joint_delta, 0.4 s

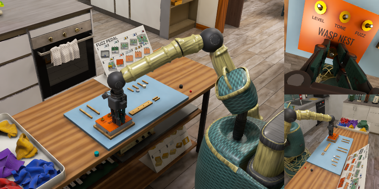R joints 148 -3 59 94 -27 -69 62, 564 247 83, 0 0 -100, 6 -100 0, 19. Torso joints 280. Base. Camera -418 999 1080, 60 -56 -57, -68 -73 0

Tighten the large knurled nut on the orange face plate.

R593431395500651540888492 B500500500
